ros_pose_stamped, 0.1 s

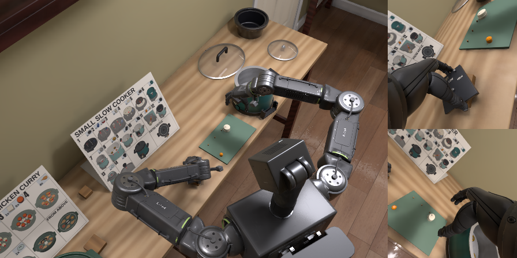R 562 -200 200, 0 0 -100, 87 50 0, 70, tips 13 -2 104, 20 81 105, 6 81 106, -9 34 55, -19 34 49. L 458 51 39, 0 0 -100, -99 17 0, 77, tips 12 7 104, 20 -83 106, 5 -81 105, -8 -36 47, -19 -35 43. Base. Camera -250 439 1399, 53 -29 -80, -48 -88 0
right_pose: {position: {x: 0.5621, y: -0.1997, z: 0.2003}, orientation: {x: -0.500, y: -0.866, z: 0.001, w: 0.001}}
right_gripper: {position: 0.0704}
right_thumb: {thumb_x: 0.0127, thumb_y: -0.0023, thumb_z: 0.1042}
right_index: {index_x: 0.0198, index_y: 0.0807, index_z: 0.1051}
right_middle: {middle_x: 0.0055, middle_y: 0.0807, middle_z: 0.1055}
right_ring: {ring_x: -0.0086, ring_y: 0.0342, ring_z: 0.0555}
right_little: {little_x: -0.0185, little_y: 0.0336, little_z: 0.0492}
left_pose: {position: {x: 0.4578, y: 0.0506, z: 0.0393}, orientation: {x: 0.646, y: -0.763, z: 0.002, w: 0.002}}
left_gripper: {position: 0.0767}
left_thumb: {thumb_x: 0.0124, thumb_y: 0.0072, thumb_z: 0.1043}
left_index: {index_x: 0.0201, index_y: -0.0828, index_z: 0.1063}
left_middle: {middle_x: 0.0053, middle_y: -0.0814, middle_z: 0.1054}
left_ring: {ring_x: -0.0083, ring_y: -0.0360, ring_z: 0.0470}
left_little: {little_x: -0.0185, little_y: -0.0352, little_z: 0.0430}
base: {forward: 0.0000, left: 0.0000, turn_left: 0.000}

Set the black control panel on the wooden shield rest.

right_pose: {position: {x: 0.5621, y: -0.1998, z: 0.2004}, orientation: {x: -0.499, y: -0.867, z: 0.001, w: 0.001}}
right_gripper: {position: 0.0706}
right_thumb: {thumb_x: 0.0124, thumb_y: -0.0028, thumb_z: 0.1042}
right_index: {index_x: 0.0198, index_y: 0.0809, index_z: 0.1050}
right_middle: {middle_x: 0.0055, middle_y: 0.0811, middle_z: 0.1055}
right_ring: {ring_x: -0.0086, ring_y: 0.0343, ring_z: 0.0556}
right_little: {little_x: -0.0184, little_y: 0.0336, little_z: 0.0492}
left_pose: {position: {x: 0.4583, y: 0.0497, z: 0.0348}, orientation: {x: 0.646, y: -0.763, z: -0.013, w: -0.011}}
left_gripper: {position: 0.0617}
left_thumb: {thumb_x: 0.0128, thumb_y: -0.0127, thumb_z: 0.1072}
left_index: {index_x: 0.0197, index_y: -0.0742, index_z: 0.1079}
left_middle: {middle_x: 0.0056, middle_y: -0.0692, middle_z: 0.1050}
left_ring: {ring_x: -0.0084, ring_y: -0.0353, ring_z: 0.0467}
left_little: {little_x: -0.0183, little_y: -0.0352, little_z: 0.0431}
base: {forward: 0.0000, left: 0.0001, turn_left: 0.000}
